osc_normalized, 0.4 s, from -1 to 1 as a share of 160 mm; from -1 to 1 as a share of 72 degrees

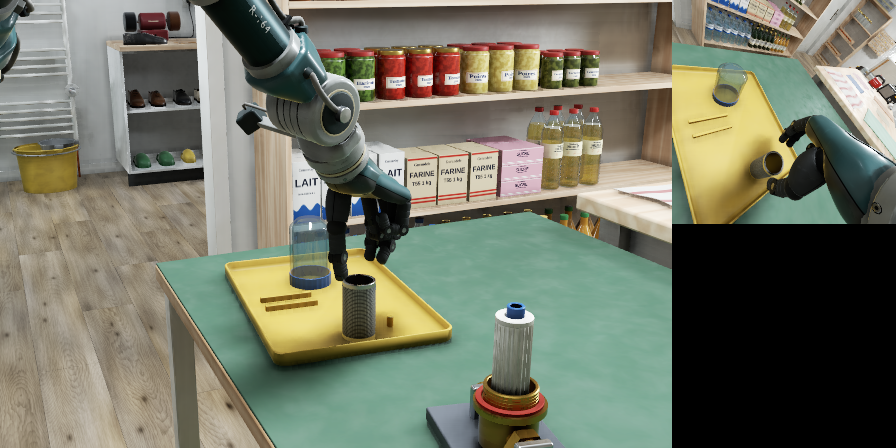R 441 -374 101, 0 1 -100, 96 26 0, 56, tips 14 11 125, 24 82 126, 7 83 125, -10 40 66, -21 39 59. Base. Camera -122 -1050 411, 59 75 -29, 79 -62 0

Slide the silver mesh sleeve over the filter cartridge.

[-0.002, 0.007, -0.110, 0.000, 0.000, 0.000, -0.14, 0.001, 0.009, 0.000, 0.000, -0.010, 0.000, 0.000, -0.009, 0.000, 0.000, 0.000, 0.000, 0.000, 0.000, 0.000, 0.000, 0.000, 0.000]
